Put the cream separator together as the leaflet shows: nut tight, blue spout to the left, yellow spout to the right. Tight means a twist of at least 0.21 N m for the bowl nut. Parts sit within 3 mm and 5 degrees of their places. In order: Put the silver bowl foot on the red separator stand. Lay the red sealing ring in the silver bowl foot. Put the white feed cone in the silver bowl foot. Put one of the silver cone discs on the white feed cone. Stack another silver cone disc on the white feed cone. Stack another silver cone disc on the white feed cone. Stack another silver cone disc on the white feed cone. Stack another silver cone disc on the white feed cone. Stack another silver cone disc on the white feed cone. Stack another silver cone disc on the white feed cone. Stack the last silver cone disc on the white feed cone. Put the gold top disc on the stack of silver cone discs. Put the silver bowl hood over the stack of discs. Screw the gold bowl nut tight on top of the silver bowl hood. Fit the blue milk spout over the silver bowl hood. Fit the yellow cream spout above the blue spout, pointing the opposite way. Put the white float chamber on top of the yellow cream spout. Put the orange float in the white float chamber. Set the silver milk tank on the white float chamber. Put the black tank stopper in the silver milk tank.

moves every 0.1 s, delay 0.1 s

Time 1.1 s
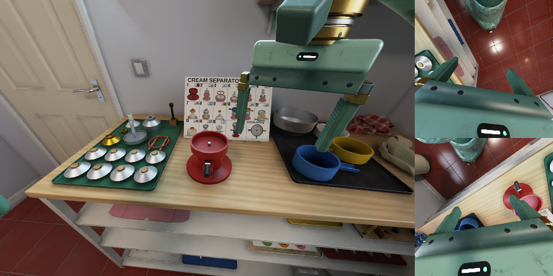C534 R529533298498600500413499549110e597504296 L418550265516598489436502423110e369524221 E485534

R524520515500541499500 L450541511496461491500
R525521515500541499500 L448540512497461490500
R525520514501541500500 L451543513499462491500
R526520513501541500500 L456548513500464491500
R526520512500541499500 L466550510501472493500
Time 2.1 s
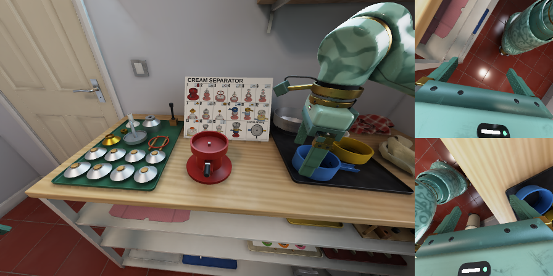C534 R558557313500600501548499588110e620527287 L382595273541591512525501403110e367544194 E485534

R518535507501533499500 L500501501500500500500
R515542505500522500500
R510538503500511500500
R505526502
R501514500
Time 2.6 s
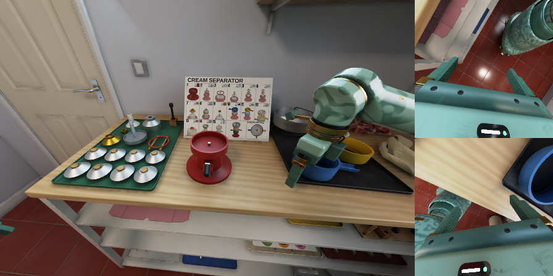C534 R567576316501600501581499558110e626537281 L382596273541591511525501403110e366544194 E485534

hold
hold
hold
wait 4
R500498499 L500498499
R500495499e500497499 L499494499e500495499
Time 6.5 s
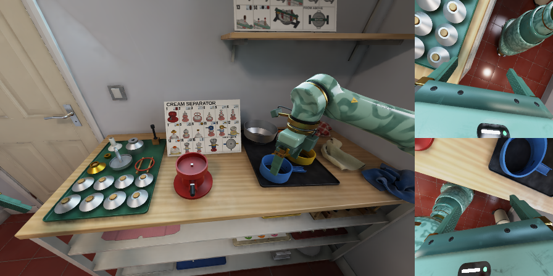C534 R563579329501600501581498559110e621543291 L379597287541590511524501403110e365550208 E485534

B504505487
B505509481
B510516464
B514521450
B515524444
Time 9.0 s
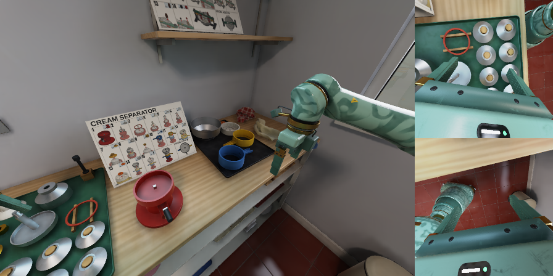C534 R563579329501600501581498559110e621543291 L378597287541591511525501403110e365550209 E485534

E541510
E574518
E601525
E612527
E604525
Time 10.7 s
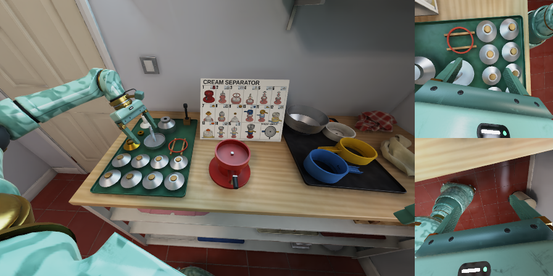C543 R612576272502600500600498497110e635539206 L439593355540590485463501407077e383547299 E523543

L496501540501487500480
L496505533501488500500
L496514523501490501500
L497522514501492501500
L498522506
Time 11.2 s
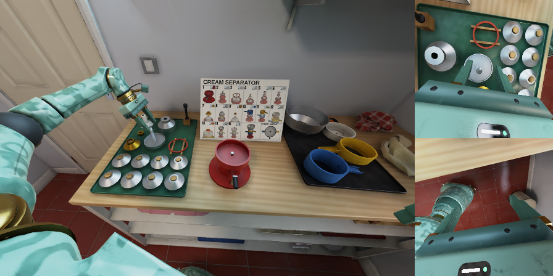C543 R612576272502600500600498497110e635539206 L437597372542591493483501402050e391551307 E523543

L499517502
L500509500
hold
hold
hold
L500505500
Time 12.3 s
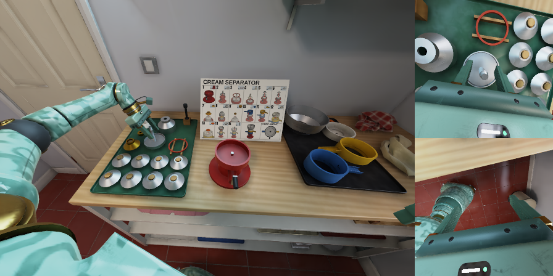C543 R612576272502600500600498497110e635539206 L437611373542591495485501401050e393556307 E523543

L500506499
L500501499
hold
L500499500500500500460
L500500500500500500460
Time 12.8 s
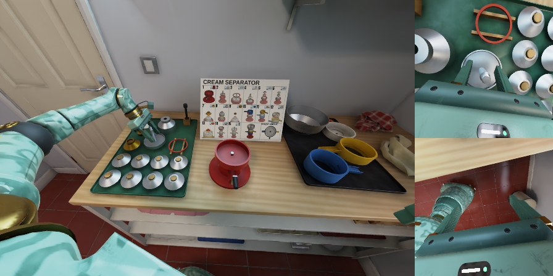C543 R612576272502600500600498497110e635539206 L437615373542591495485501401050e393557307 E523543

L500500500500500500462
hold
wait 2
L500493500
L501485499
L506475497
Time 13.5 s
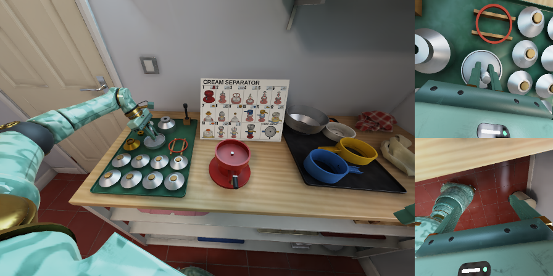C543 R612576272502600500600498497110e635539206 L437613373542591495485501401015e393556307 E523543

L514468493
L529463488500502500500
L542463483500505500500
L549466479500507499500
L552468477500508499500
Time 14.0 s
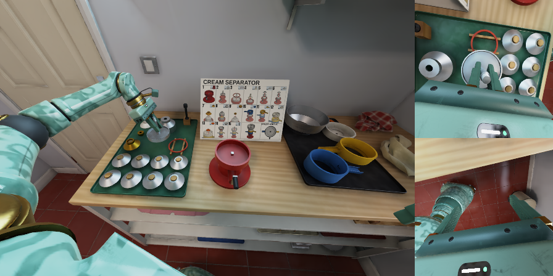C543 R612576272502600500600498497110e635539206 L449597369541591494482502402015e393553308 E523543

L554470476500508500500
L556473476499508500500
L557476476499508499500
L557479476500508499500
L557483476500508499500
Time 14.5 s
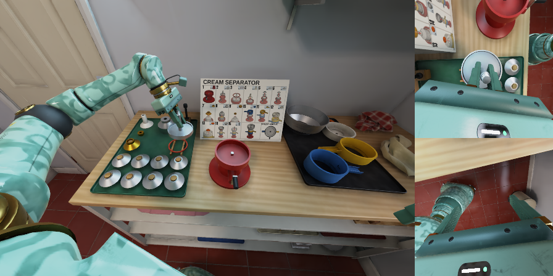C543 R612576272502600500600498497110e635539206 L479583356540591487467501405015e405551317 E523543

L557487475500508499500
L557493473500508500500
L556500472500507500500
L552505473500505499500
L546509475
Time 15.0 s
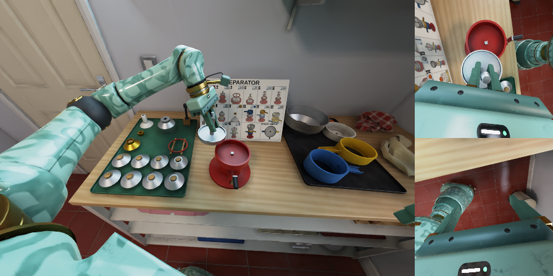C543 R612576272502600500600498497110e635539206 L510578343537591481454501411015e427551326 E523543

L534510482
L521509488e518511500
L509510495
L502511498
L499507500
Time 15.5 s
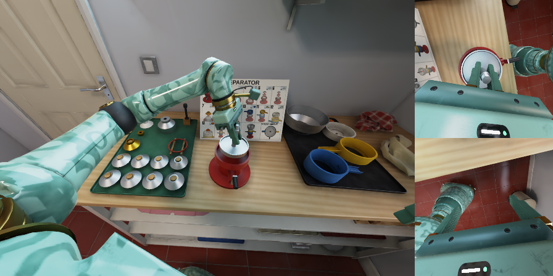C543 R612576272502600500600498497110e635539206 L526584334538590481452501412015e439557327 E523543

hold
hold
hold
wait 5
L500502500
L500504500
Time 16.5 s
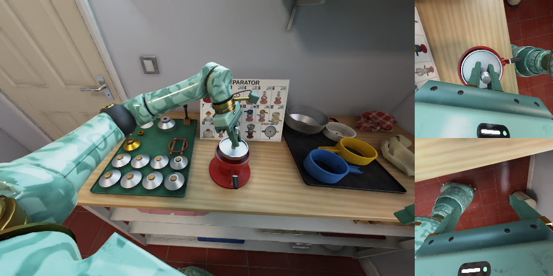C543 R612576272502600500600498497110e635539206 L526586335538590481452501412015e439557327 E523543

L499505499
L499504499
L499505500
L500499500
hold
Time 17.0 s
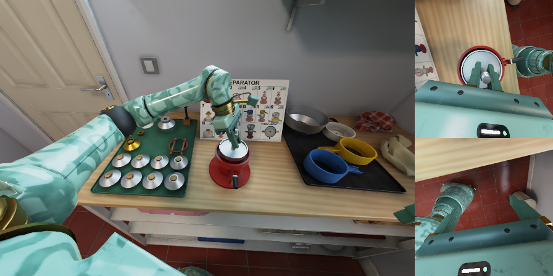C543 R612576272502600500600498497110e635539207 L526587335538590481452502412015e439558327 E523543

hold
hold
hold
hold
hold
L500500500500499500500
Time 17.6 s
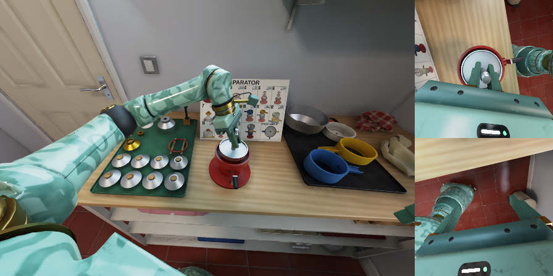C543 R612576272502600500600498497110e635539206 L526587335538590481452501412015e439558327 E523543

L500500500500495500500
L500500500500490500500
L500500501500487500500
L500500501500487500500
L500500501500487500500
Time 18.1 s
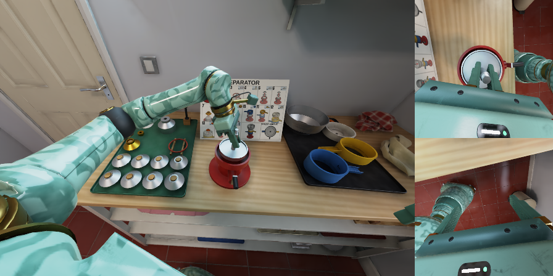C543 R612576272502600500600498497110e635539206 L527587335540591487466501406015e438559327 E523543

L500500501500487500500
L500500501500487500500
L500500501500487500500
L500500501500487500500
L499500501500487500500
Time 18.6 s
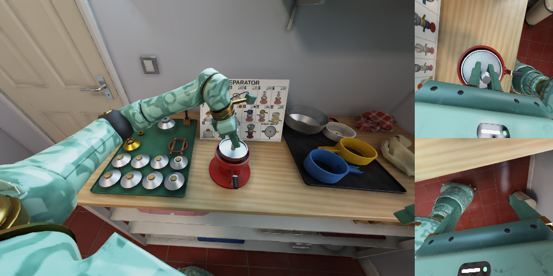C543 R612576272502600500600498497110e635539206 L526587336542591497491501400015e436561326 E523543

L499500501500487500500
L500500501500487500500
L500500501500487500500
L500499501501487500500
L499499501500487500500
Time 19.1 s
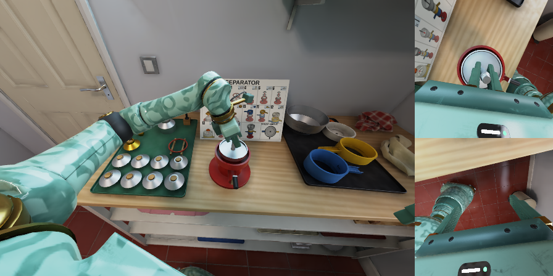C543 R612576272502600500600498497110e635539206 L526588336542590508516501401015e436562326 E523543

L499498500500487500500
L499498501500487500500
L499498501500487500500
L500499499500503500500
hold
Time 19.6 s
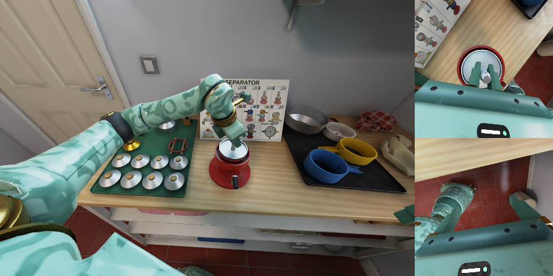C543 R612576272502600500600498497110e635539206 L526588336539590516536501407015e437562326 E523543

hold
L499498499
hold
L500499499500501500500
L500500499500505500500
L500501499500506500500
L499503499
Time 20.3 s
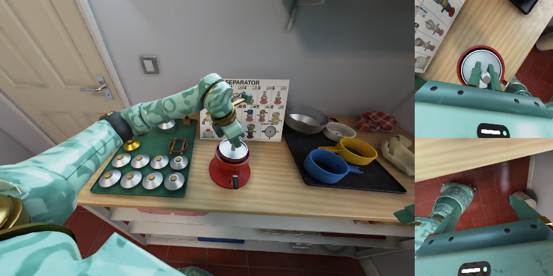C543 R612576272502600500600498497110e635539206 L526588336541591512526501404015e436562326 E523543

L499504499
L500504499
L500503500
hold
hold
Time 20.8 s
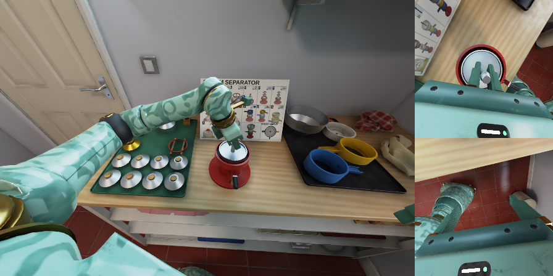C543 R612576272502600500600498497110e635539206 L526590336541591511524501403015e436564325 E523543

L500500500500501500530
hold
hold
L499500499
L499498499500500500525
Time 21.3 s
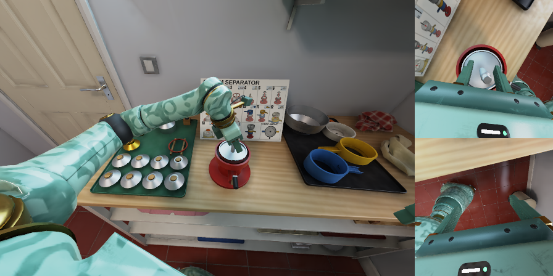C543 R612576272502600500600498497110e635539206 L526591336541591511523501403045e436563325 E523543

L499492499
L495489500
L484492501500499500500
L469497503500496502500
L452502505498489506500
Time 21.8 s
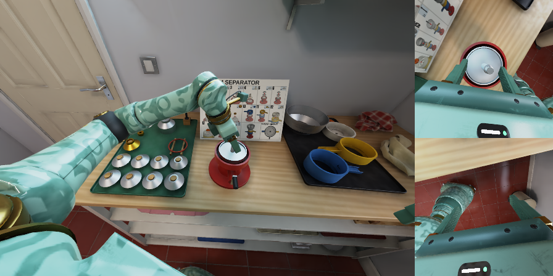C543 R612576272501600500600499497110e635539206 L521587337541591512524501403070e433562326 E523543

L440507508496482510538
L435512513494478512500e462493489
L435518520492475513500e467495488
L438525528491474513500
L444529535490475513500
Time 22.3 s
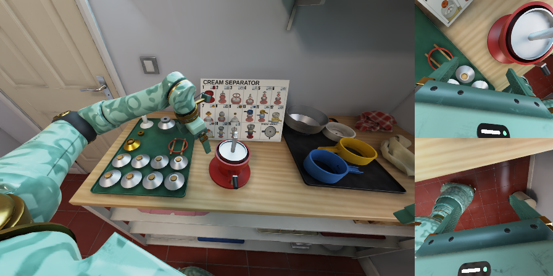C543 R612576272502600500600499497110e635540207 L489594344518597513558500419108e414559321 E523543

L451533539489475512500
L458532540491479509500
L466528536495487505500
L474523529498494503500
L484518517
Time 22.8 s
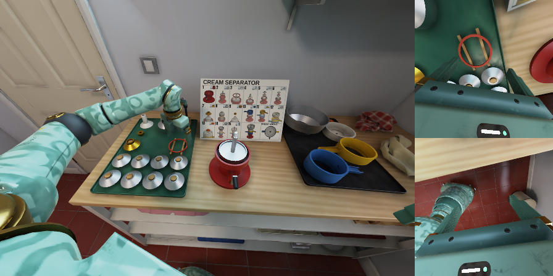C543 R612576272502600500600498497110e635539206 L467610363501600500582500443108e410559319 E523543

L493512508
L498506503
hold
hold
L501504500
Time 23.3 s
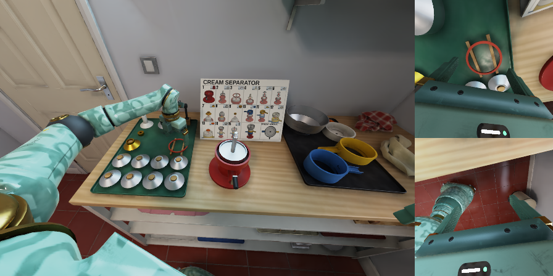C543 R612576272502600500600498497110e635539206 L464614367500600500583500444108e411560319 E523543

L501509500
L501515500
L500518500
L500515500
L500510500
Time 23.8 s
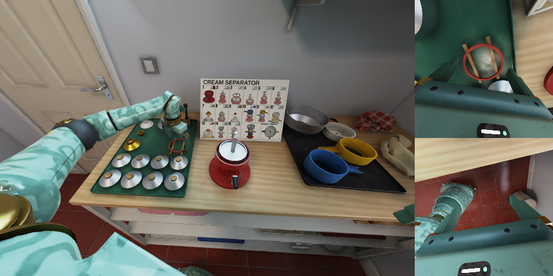C543 R612576272502600500600498497110e635539206 L464621367500600500583501444108e412563318 E523543

L500505500
hold
hold
L500499499500500500480
hold
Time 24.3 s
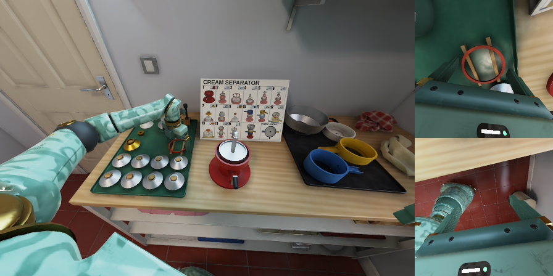C543 R612576272502600500600498497110e635539206 L464623367500600501583501444092e412565318 E523543

hold
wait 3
L500492500
L500482500
L502467498
L505454496500499500500
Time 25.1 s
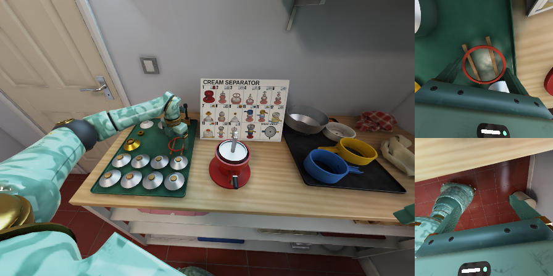C543 R612576272502600500600498497110e635539206 L464619367500600501583501444092e411563318 E523543

L513444491500496500500
L521440485500494500500e508477509
L530442479499493500500
L536446475499493500500e520471512
L542451472499493500500e526469512
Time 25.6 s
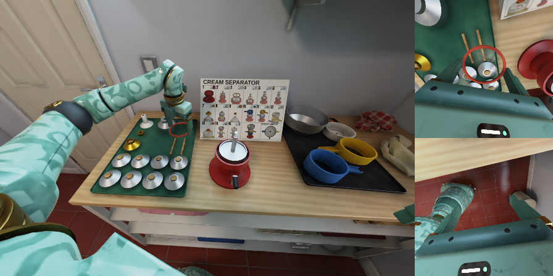C543 R612576272502600500600498497110e635539206 L473591361500600501587501451092e414551322 E523543

L546457470500493500500e533471512
L552467469500493500500e540474511
L557476469499493500500e546480509
L560487470499494500500
L559496473500495499500
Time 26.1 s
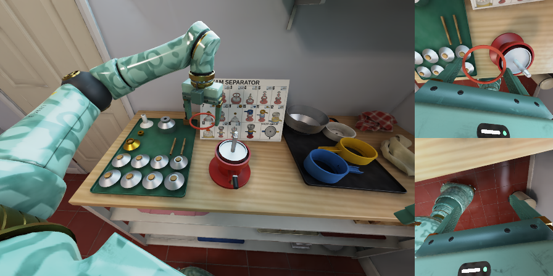C543 R612576272502600500600498497110e635539206 L499570345499600501593501463092e433536328 E523543

L551501478e545497500
L539503483500499499500e535497498
L523508490
L509515496
L502523500
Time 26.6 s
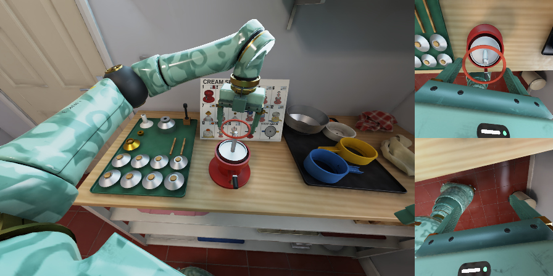C543 R612576272502600500600498497110e635539207 L523572334499600500594501467092e454536329 E523543

L500528500
L500531500
L499532500
L499527500
L499519499
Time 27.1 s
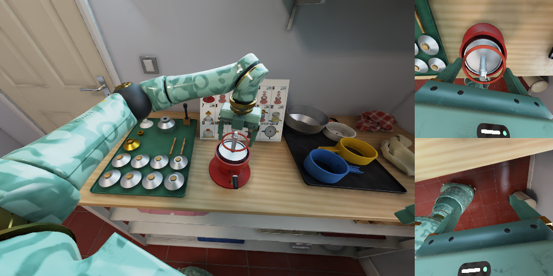C543 R612576272502600500600498497110e635539206 L524588335499600500594501467092e453546329 E523543

L499510499
hold
hold
hold
L500502500
L500504500
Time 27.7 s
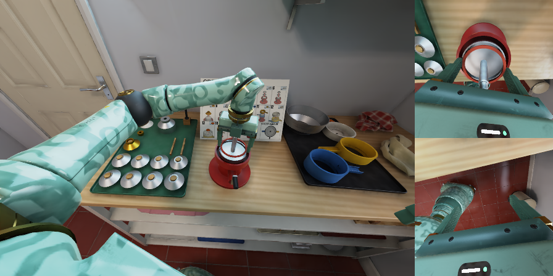C543 R612576272502600500600498497110e635539206 L524591335500600500594500467092e453548328 E523543

L499505500
L499505500
L500503500
hold
hold
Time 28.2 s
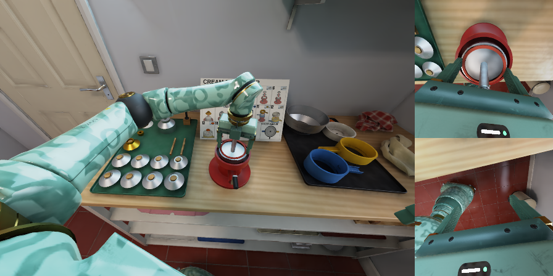C543 R612576272502600500600498497110e635539206 L523594335500600500594500467092e453550328 E523543

hold
hold
L499500499500500500514
L499500499500500500512
hold
hold
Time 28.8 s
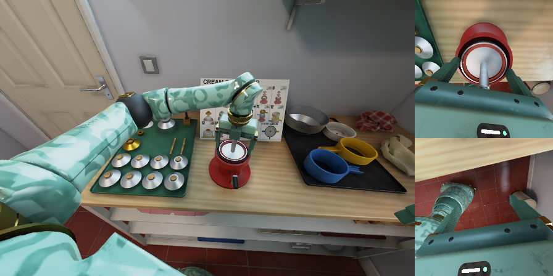C543 R612576272502600500600498497110e635539206 L523594335500600500594500467104e453550328 E523543

L499498500
L499494500
L498490502
L493489510
L486490521501500500500
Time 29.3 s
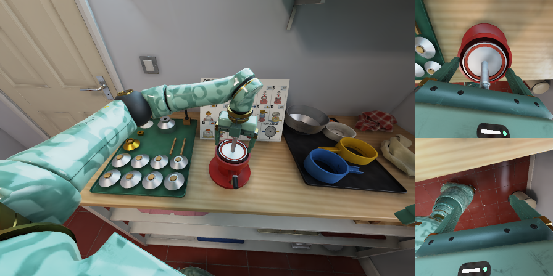C543 R612576272502600500600498497110e635539206 L523591336500600500594500467104e452548329 E523543

L477489534502499499500
L469487545504499499500
L464486551507498498500
L461488553510497497500e469497498
L456493551512497497500
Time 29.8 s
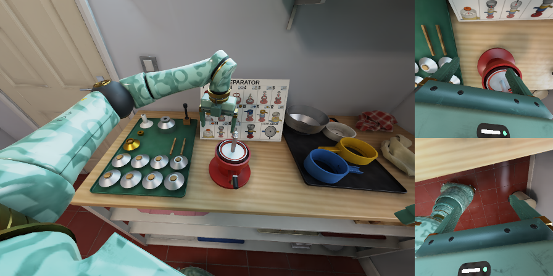C543 R612576272502600500600498497110e635539206 L508585358502600508595500470104e441542329 E523543

L452498547512497497460
L448502543512497497460
L446505540513497497461
L444508536513497497500
L443509534513497497500
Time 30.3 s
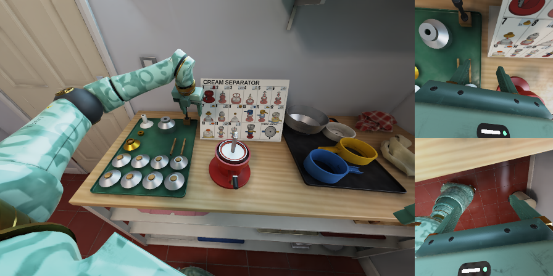C543 R612576272501600500600499497110e635539206 L480586382507595530597501475060e421545325 E523543

L442511533513497498500
L442513532512496498500
L442514531512496498500
L441514530513497498500
L441514529513497498500
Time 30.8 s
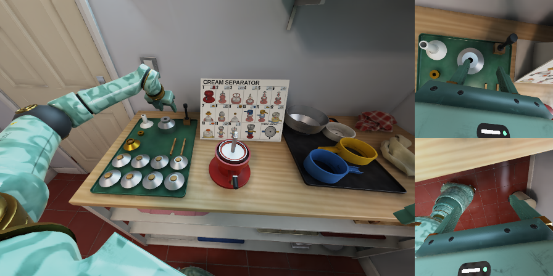C543 R612576272501600500600499497110e635539206 L449593400508586551598502481060e402551316 E523543

L441514528511497498500
L442515528508498499500
L445517526506499499500
L454516522
L465514516
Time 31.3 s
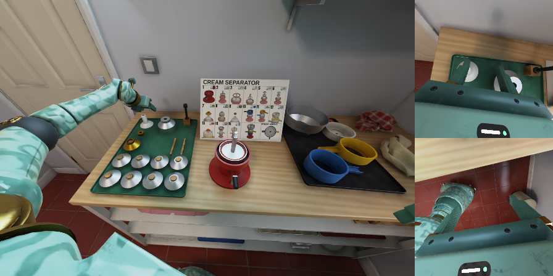C543 R612576272502600500600498497110e635539206 L416602415508576564599502485060e396556310 E523543

L480513509
L491512504
L499507501
L500502500
hold
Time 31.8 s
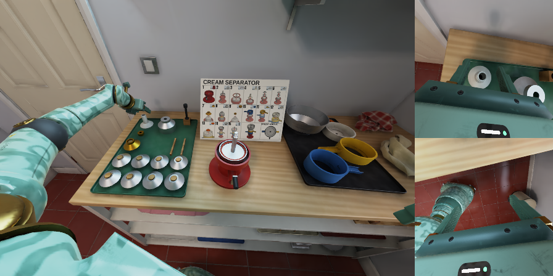C543 R612576272502600500600498497110e635539206 L410607418508576564599502485060e399558312 E523543

hold
hold
hold
L501499500
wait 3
L501505499
L501510498
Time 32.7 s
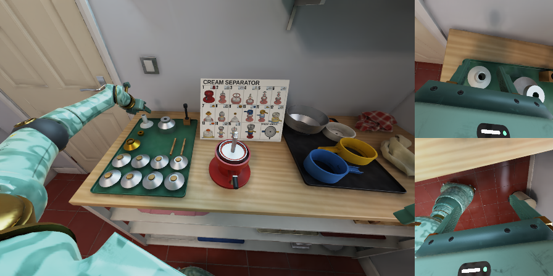C543 R612576272502600500600498497110e635539206 L410607418508576564599502485060e399558312 E523543

L501516498
L500520498
L500517499
L500512499
hold
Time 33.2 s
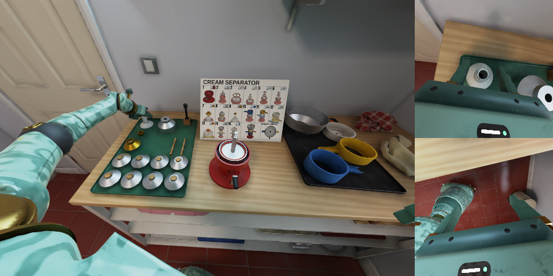C543 R612576272502600500600498497110e635539206 L410615418508576564599502485060e400562312 E523543

L500501499
hold
L500500500500500500462
hold
hold
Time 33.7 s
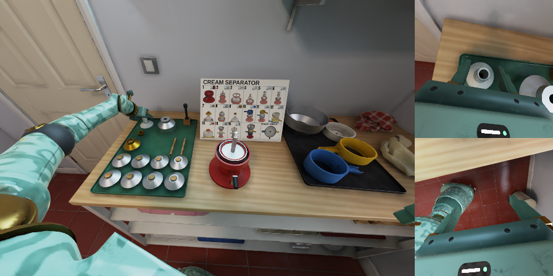C543 R612576272502600500600498497110e635539206 L410617418508576564599502485027e401562312 E523543

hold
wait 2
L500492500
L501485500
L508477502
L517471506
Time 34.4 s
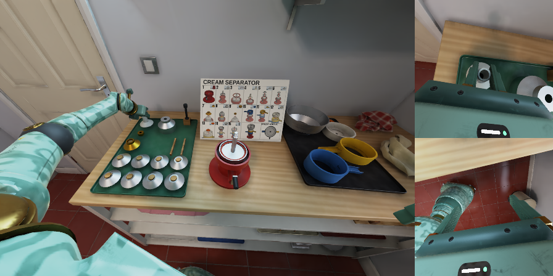C543 R612576272502600500600498497110e635539206 L411614418508576564599502485024e400561312 E523543

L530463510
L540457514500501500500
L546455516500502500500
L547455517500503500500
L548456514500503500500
